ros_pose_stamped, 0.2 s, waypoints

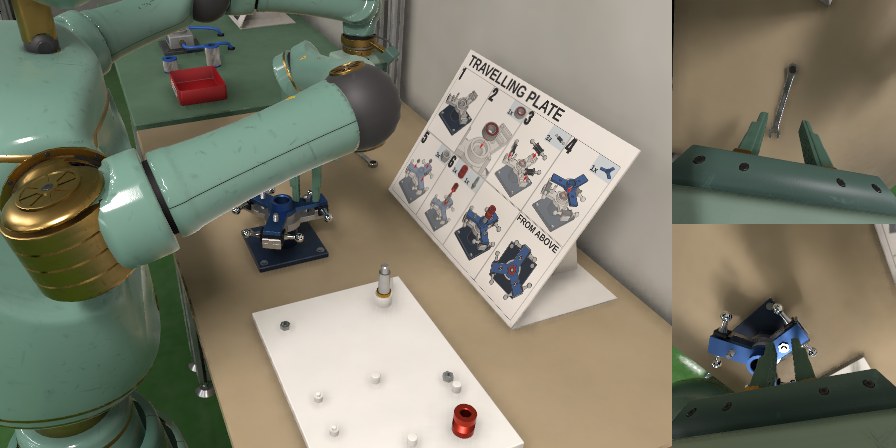R 430 68 84, 0 0 -100, 89 -46 0, 22. L 646 329 94, 0 -1 -100, -99 -13 0, 44. Base. Camera 107 -796 640, 33 76 -56, 92 -40 0
right_pose: {position: {x: 0.4300, y: 0.0680, z: 0.0845}, orientation: {x: -0.854, y: -0.520, z: -0.002, w: 0.001}}
right_gripper: {position: 0.0215}
left_pose: {position: {x: 0.6464, y: 0.3288, z: 0.0939}, orientation: {x: 0.752, y: -0.660, z: 0.001, w: 0.003}}
left_gripper: {position: 0.0440}
base: {forward: 0.0000, left: 0.0000, turn_left: 0.000}

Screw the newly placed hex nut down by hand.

right_pose: {position: {x: 0.4297, y: 0.0686, z: 0.0839}, orientation: {x: -0.854, y: -0.520, z: -0.002, w: 0.001}}
right_gripper: {position: 0.0175}
base: {forward: 0.0000, left: -0.0001, turn_left: 0.000}
